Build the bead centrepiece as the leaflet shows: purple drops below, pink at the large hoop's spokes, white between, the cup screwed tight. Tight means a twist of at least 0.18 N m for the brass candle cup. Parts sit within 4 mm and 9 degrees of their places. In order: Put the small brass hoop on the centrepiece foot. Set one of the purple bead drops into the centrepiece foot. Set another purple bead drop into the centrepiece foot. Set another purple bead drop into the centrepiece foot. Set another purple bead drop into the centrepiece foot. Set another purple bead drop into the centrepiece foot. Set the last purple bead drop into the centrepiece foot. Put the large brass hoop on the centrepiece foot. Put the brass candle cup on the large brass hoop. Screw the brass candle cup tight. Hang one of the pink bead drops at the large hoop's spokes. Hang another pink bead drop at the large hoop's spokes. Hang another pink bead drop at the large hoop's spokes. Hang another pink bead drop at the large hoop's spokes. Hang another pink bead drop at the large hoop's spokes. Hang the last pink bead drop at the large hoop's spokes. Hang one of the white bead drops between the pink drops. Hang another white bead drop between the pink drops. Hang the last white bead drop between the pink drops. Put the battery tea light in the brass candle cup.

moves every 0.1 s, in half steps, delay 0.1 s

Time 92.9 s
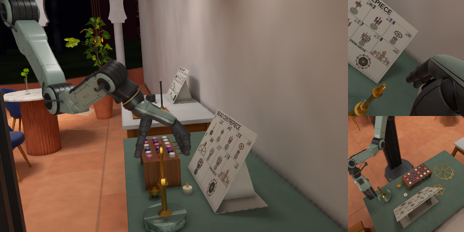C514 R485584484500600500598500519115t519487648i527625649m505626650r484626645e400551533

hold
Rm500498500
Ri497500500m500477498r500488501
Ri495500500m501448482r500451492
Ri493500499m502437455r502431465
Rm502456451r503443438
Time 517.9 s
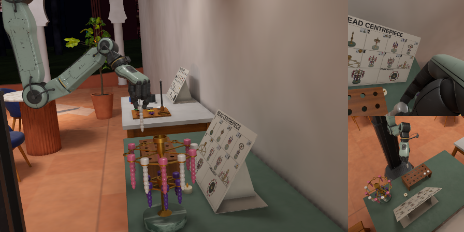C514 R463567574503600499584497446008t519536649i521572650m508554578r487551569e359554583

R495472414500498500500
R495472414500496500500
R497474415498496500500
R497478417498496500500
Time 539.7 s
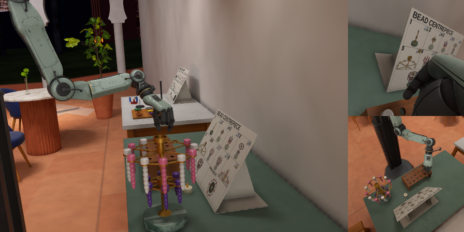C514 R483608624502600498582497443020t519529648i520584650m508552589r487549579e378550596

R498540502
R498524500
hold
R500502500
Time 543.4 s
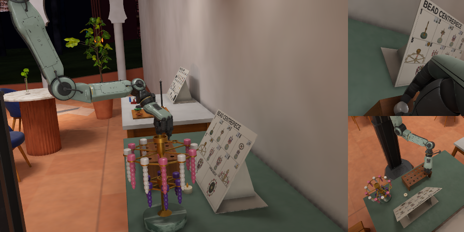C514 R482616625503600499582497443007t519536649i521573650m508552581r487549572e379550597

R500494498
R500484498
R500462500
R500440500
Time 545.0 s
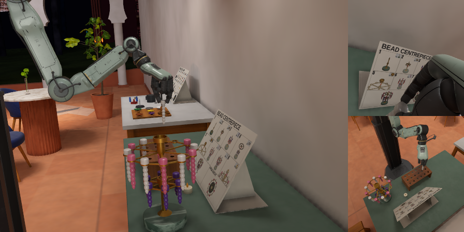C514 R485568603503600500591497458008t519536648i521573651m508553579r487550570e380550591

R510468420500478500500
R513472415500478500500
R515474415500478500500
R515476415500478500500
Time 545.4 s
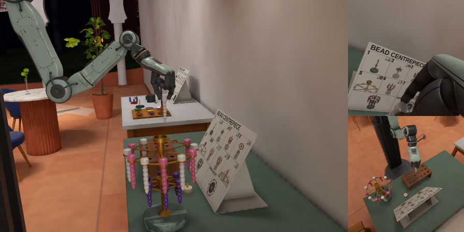C514 R487561585503600500597497474008t519536648i521573651m508553579r487550570e382550585

R513478415498478498500
R511478415498478498500
R509482414500476500500
R508486412500476500500
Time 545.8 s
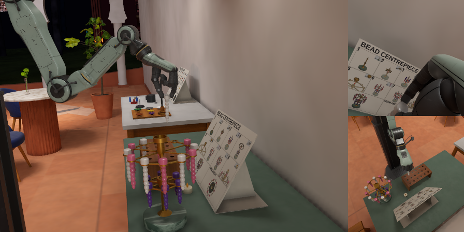C514 R490556566503600500600497492008t519536648i521573651m508553579r487550570e387548577

R510490411500476500500
R511490413500474500500
R511492413500474500500
R511496413500474500500
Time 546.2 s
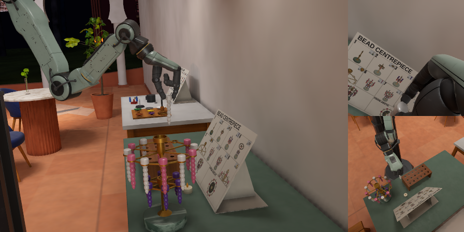C514 R492554546503600501599497513007t519536648i521573651m508553579r487550570e393545566

R511500413500474500500
R511504417500476500500
R509512430500478500500
R507520444498482500500
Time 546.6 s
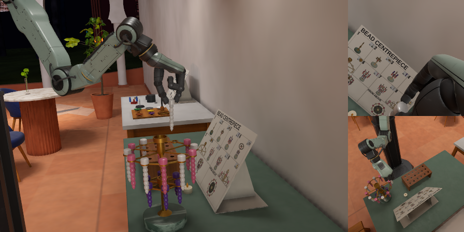C514 R495554528502600502595497532007t519536648i521573651m508553579r487550570e400538554

R503522467498488498500t500506499i501493498m500500499r500501499
R500518488
R500510498
hold
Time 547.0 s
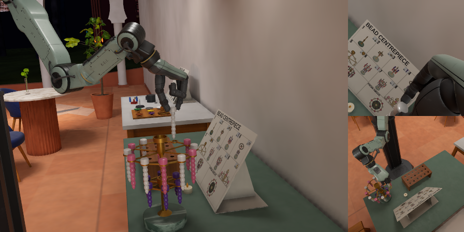C514 R495559521503600501592497539008t519536649i521573650m508553578r487551569e402535549

hold
R501502504
R503508506
R503516504
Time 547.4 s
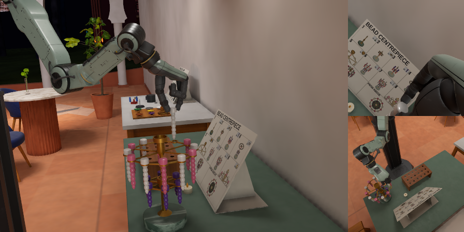C514 R495560522503600501592497539008t519536649i521573650m508553578r487551569e402535549

R500522502
R500530500
R500536498
R500538500
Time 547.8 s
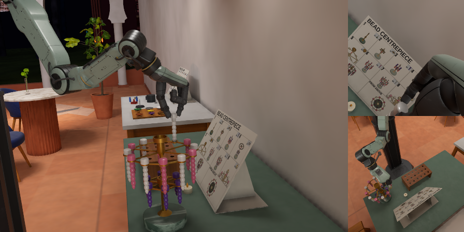C514 R496565522503600501592497539008t519536649i521573650m508553578r487551569e401536550

R500538500
R500538502
R498538502500500500500
R498538500
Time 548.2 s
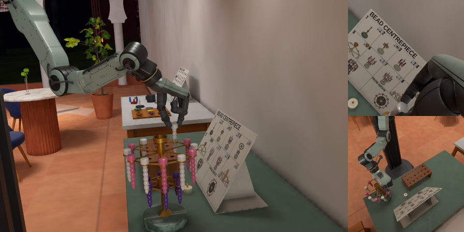C514 R496574522503600501592497539008t519536649i521573650m508553578r487551569e399538551

R500536498
R498532500
R498526500
R500518500
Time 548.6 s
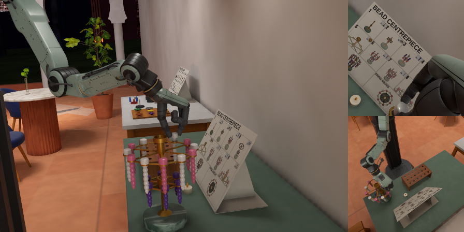C514 R495582522502600502592497539008t519536649i521573650m508553578r487551569e398539552

R502510500
hold
hold
hold
Rt501504499i501497499
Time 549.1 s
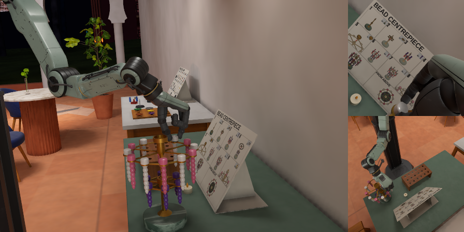C514 R496584522503600501592497539008t519536649i521573650m508553578r487551569e398539552

Rt501500500i500499500
Rt500499500i500501500
hold
Rt500499500i500501500
Rt500499500i500501500
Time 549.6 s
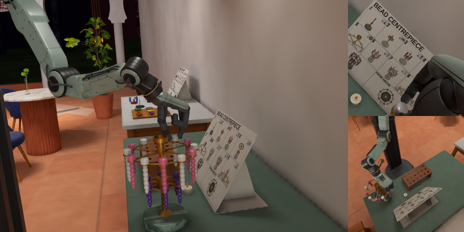C514 R496584522503600501592497539010t519534649i521574650m508553578r487551569e397539552

Rt500495500i499505500m500500501r500500501
Rt500493500i498509500m500500502r500498505
Rt501493500i499509500m500497505r500499506
Rt500497500m500499508r500499507
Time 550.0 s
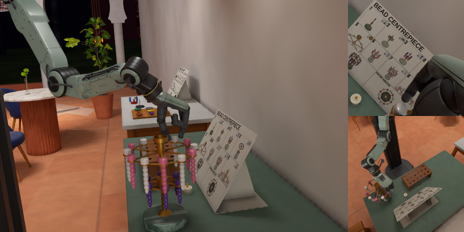C514 R496584522503600501592497539017t519530649i520580651m508553579r487550571e397539552

Rr500499506
Rm500502504
Rm500500503
Rt501500500m499500503r500500501
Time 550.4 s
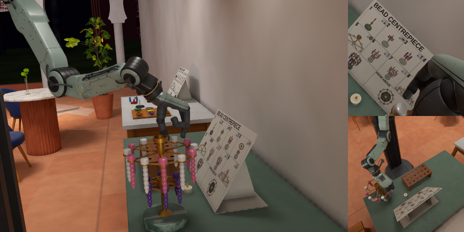C514 R496584522503600501592497539023t519527649i520585651m508552587r487548579e397539552

hold
Rm500501501
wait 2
R500492500
R500484500
R501468504500504500500
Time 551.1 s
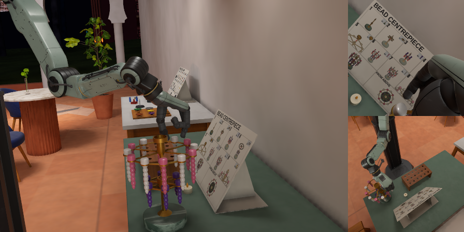C514 R496583522503600501592497539023t520527649i520586651m508553589r487548580e398539552

R504458510500510500500
R508466527500520500500t500498500i500502500
R513480545500526500500t499500500i500500499
R514494552500528500500t500497500i500503500
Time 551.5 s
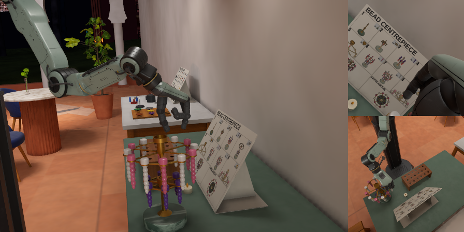C514 R497576524503600501595497531023t520526649i520586651m508553589r487548580e397540554

R516506552500530500500t500499500i499500500
R516516550500530500500t500496500i499504500
R518522548500530500500t500499500i499500500
R517534546500528500500t500496500i500504500
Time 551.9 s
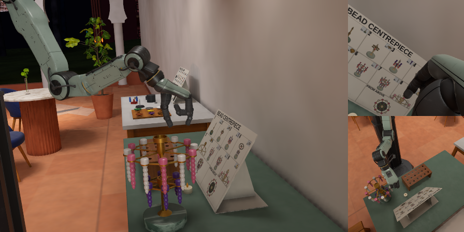C514 R500577536503600501600497509027t519524649i520588650m508553589r487548580e394544563

R517546544500524500500t500499500i500501500
R514558536500520500500t500497500i500503500
R510566527500514498500
R505572517500508498500
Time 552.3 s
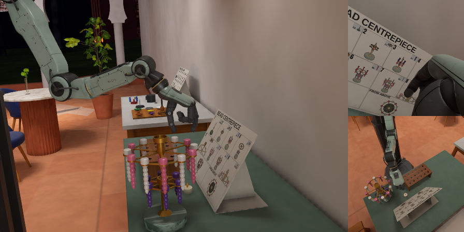C514 R504586545502600501599498489031t519522649i519591650m508553589r487548580e392546570

R504574510500504498500
R503574504
R500574502
R500574502500500500500
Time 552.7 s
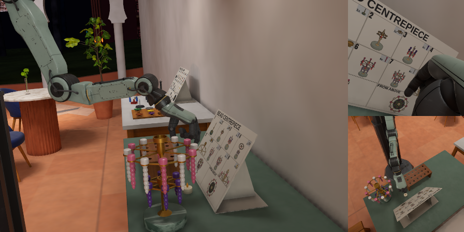C514 R505603548503600500599497485033t519520649i519592650m508553589r487548580e390547571

R500572502
R500564500
R498552498
R498536498
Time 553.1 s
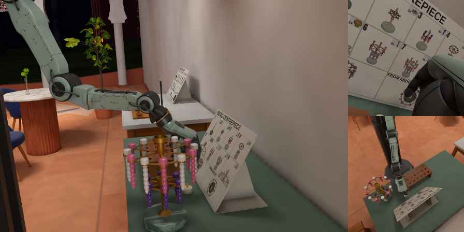C514 R506619548502600501599498485033t519520649i519592650m508553589r487548580e392546571

R500520500
R500508500
hold
hold
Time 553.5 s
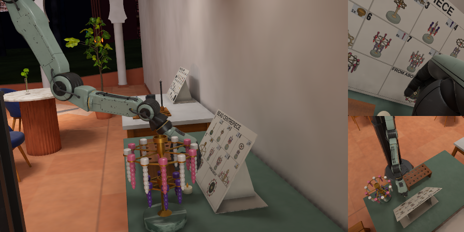C514 R505624548503600500599497485033t519520649i519592650m508553589r487548580e393545571

hold
R500506500
R500514500
R502526500
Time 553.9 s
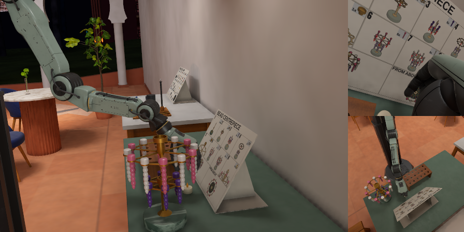C514 R505625548503600500599497485033t519520649i519592650m508553589r487548580e393545571

R500540500
R500550500
R498556500
R500554500
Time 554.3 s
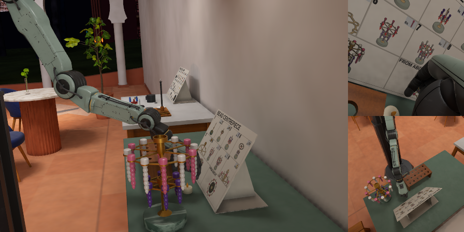C514 R505635548503600501599498485033t519520649i519592650m508553589r487548580e397544570

R500546500
R500530500
R500516500
hold
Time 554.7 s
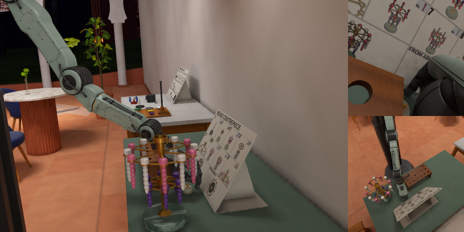C514 R505643548503600500599497485033t519520649i519592650m508553589r487548580e403540568

hold
hold
hold
R500504500
R500508500t500501500i500499500
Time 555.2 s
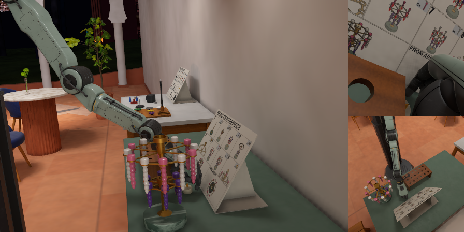C514 R505644548503600500599497485033t519520649i519592650m508553589r487548580e404539567

R500508500
R498506502
R498504502
hold
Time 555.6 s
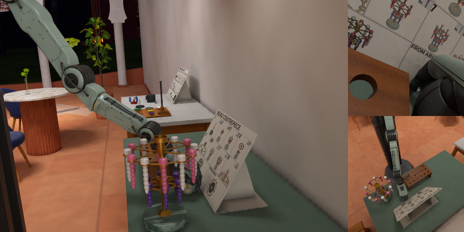C514 R505645548503600500599497485032t519521649i519591650m508553589r487548580e406538567

hold
Rt500502500i500497500
Rt500506500i500494500
Rt500509500i500491500
Rt500510500i501490500
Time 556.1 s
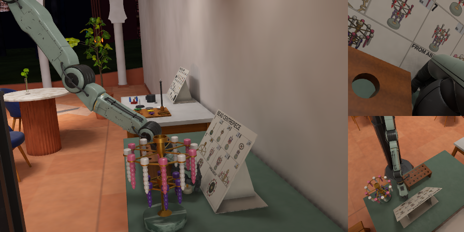C514 R505646548503600500599497485028t519523649i520588650m508553589r487548580e406538567

Rt500511500
Rt500500499i500497499
Rt501503498i501493498m500500498r500500499
Rt501505498i501491498m500499496r500500496
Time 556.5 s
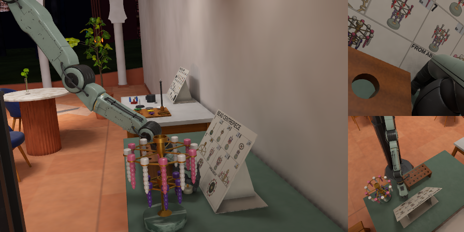C514 R505645548503600500599497485018t519530649i520583651m508553589r487548580e406538567

Rt501507499i501493499
Rm500500496r500500496
Rm500500496r500500497
Rm500500496r500500497
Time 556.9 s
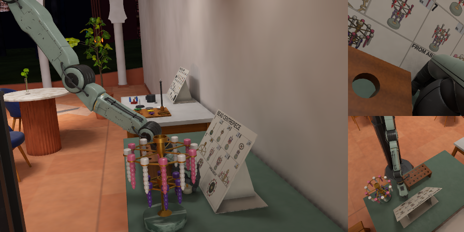C514 R505646548503600500599497485018t519529649i520581650m508552585r487548575e406538567

Rm500500496r500500497
hold
Rm500501497r500501498
hold
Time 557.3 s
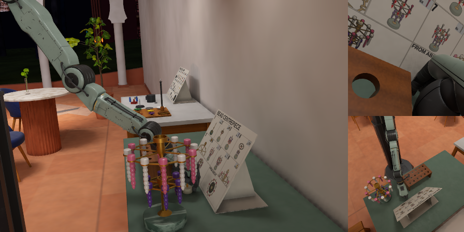C514 R505646548503600500599497485018t519529649i520581650m508552580r487548572e406538567

R500492500
R500482500r499502499
R500468500
R502452500
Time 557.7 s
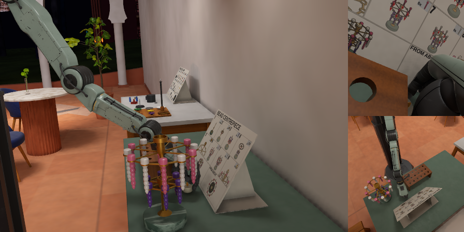C514 R505644548503600500599497485019t519529649i520581650m508553578r487550570e404539568

R500438498
R498430500
R498426500
R498426502
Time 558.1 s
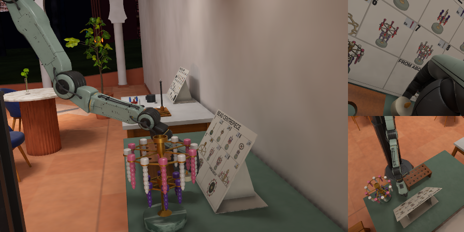C514 R505631548503600500599497485019t519529649i520581650m508553578r486551570e395544570

R500426502
R500426500
R502426498
R500426498
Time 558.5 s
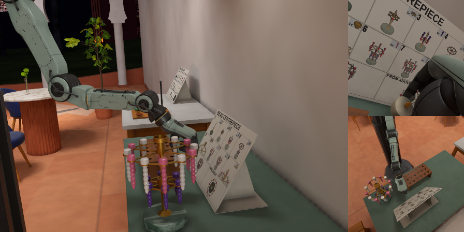C514 R505614548503600500599497485019t519529649i520581650m508553578r486551570e390547572

R500426498
R499426496
R497426492
R496426488
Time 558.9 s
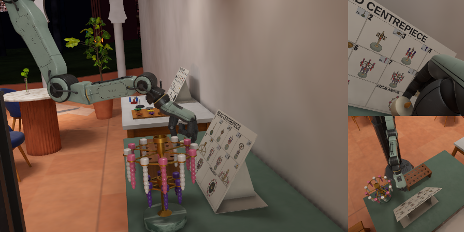C514 R505597547503600500599497485019t519529649i520581650m508553578r486551570e390547572

R495428483
R492430475
R488436465
R485442458
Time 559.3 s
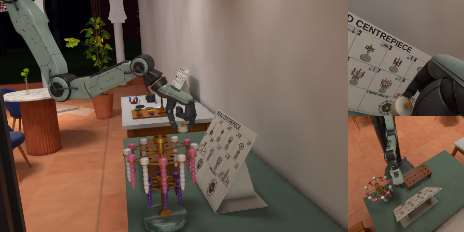C514 R503581544503600500599497485019t519529649i520581650m508553578r486551570e391546570

R482450448
R481458442
R480466438
R478476437
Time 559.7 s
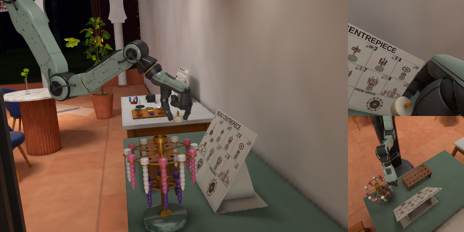C514 R499570533503600500599497485019t519529649i520581650m508553578r486551570e393544565

R476482435
R471486434
R471492434
R471498432
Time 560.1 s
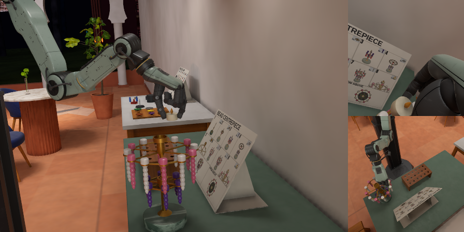C514 R494565518503600500599497485019t519529649i520581650m508553578r486551570e393543558

R471502432t502507499
R472506436
R477516445
R483522458498500500500
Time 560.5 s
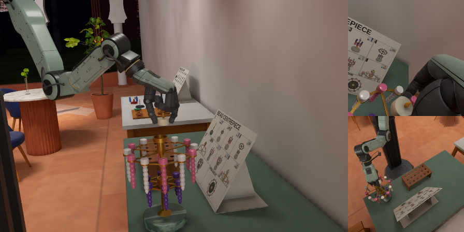C514 R487566503503600501599497485018t520529649i520581650m508553578r486551570e392541552

R490522477
R497518492
R500510498
hold
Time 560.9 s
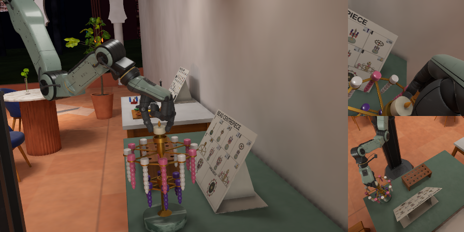C514 R485570497503600500599497485018t521529649i520581650m508553578r486551570e391541550

hold
R500502500
R500506500
R500510500
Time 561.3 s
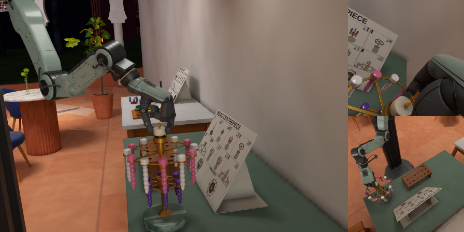C514 R485571497503600500599497485018t521529649i520581650m508553578r486551570e391541550

R502512502
R502510502
R500506500
hold
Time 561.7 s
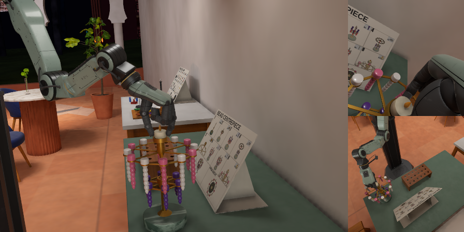C514 R485573497503600500599497485018t521529649i520581650m508553578r486551570e390542550

Rt500506499
hold
hold
R500502500
R502504500
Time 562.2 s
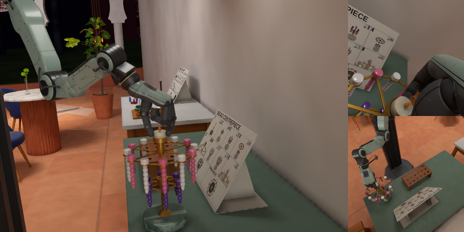C514 R485573497503600500599497485019t521529649i520581650m508553578r486551570e390542550

R502506500
hold
R502506498
R502506498
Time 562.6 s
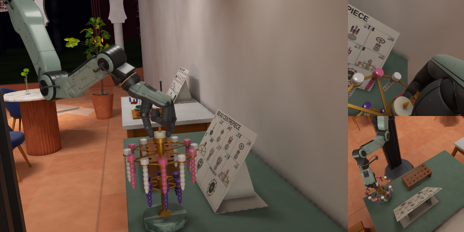C514 R485574497503600500599497485019t521528649i520580650m508553578r486551570e390542550

R500506498
hold
hold
hold
